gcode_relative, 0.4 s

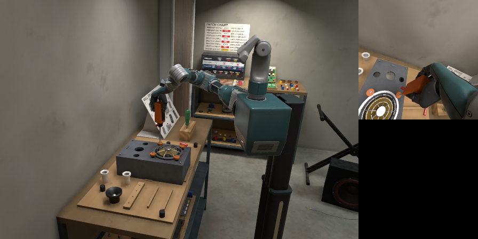R 442 -283 329, 0 2 -100, 78 -62 -1, 36, tips 15 21 124, 20 72 125, 4 72 125, -13 71 122, -28 69 109. Base. Camera 469 1100 836, -9 -92 -37, -100 8 2

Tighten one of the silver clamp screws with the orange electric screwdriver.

G91 G1 X-0.9 Y0.3 Z-4.0 A0.0 B0.0 C0.0 S21.0
M100 (index) 0.3 -1.2 -0.2
M100 (ring) 1.0 2.0 0.2
